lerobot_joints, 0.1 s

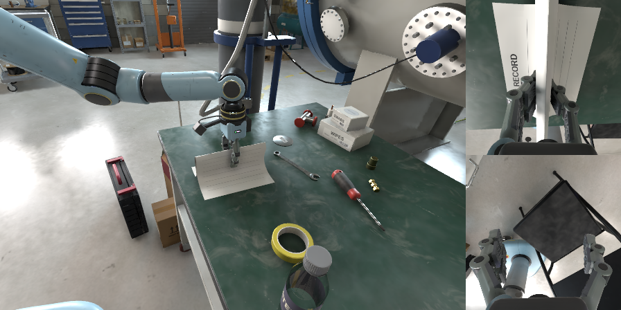R joints 52 0 49 0 -98 0, 629 -241 828, 0 0 -100, 0 -100 0, 104. L joints 25 42 68 40 -94 27, 467 567 800, 3 -2 -100, 67 -74 4, 2. Torso joints 441. Camera 652 45 1222, -27 77 -58, 94 35 3
{"right_j1.pos": 51.6, "right_j2.pos": 0.0, "right_j3.pos": 48.9, "right_j4.pos": 0.0, "right_j5.pos": -98.3, "right_j6.pos": 0.0, "right_grip.pos": 100, "left_j1.pos": 25.1, "left_j2.pos": 42.4, "left_j3.pos": 67.6, "left_j4.pos": 40.5, "left_j5.pos": -94.1, "left_j6.pos": 27.0, "left_grip.pos": 2, "t1.pos": 441.3}

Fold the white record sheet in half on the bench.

{"right_j1.pos": 51.7, "right_j2.pos": 0.0, "right_j3.pos": 48.8, "right_j4.pos": 0.0, "right_j5.pos": -98.2, "right_j6.pos": 0.0, "right_grip.pos": 100, "left_j1.pos": 23.3, "left_j2.pos": 47.0, "left_j3.pos": 70.7, "left_j4.pos": 52.7, "left_j5.pos": -92.0, "left_j6.pos": 28.5, "left_grip.pos": 4, "t1.pos": 441.4}
